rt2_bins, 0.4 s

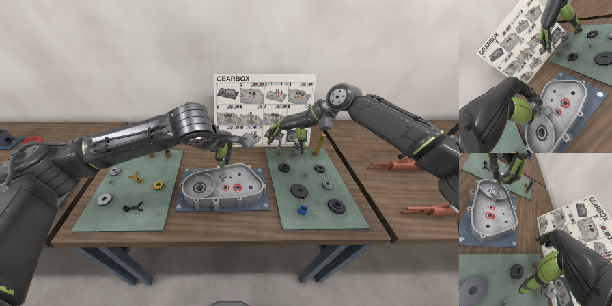R 584 -197 121, 0 0 -100, 49 87 0, 96, tips 15 -12 123, 21 106 124, 4 106 125, -13 107 122, -28 104 102. L 485 17 145, 0 0 -100, -94 33 0, 3, tips 15 -37 124, 23 -53 125, 6 -58 126, -10 -43 56, -22 -42 51. Base. Head 0 43. Camera 106 -2 536, 73 0 -68, 0 -100 0

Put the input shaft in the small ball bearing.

0 128 128 128 128 128 128 0 128 128 128 128 128 128 128 128 128 128 128 128 128 128 128 124 122 108 128 128 128 255 128 128 128 128 128 128 128 128 128 128 128 128 128 128 128 128 128 128 128 128
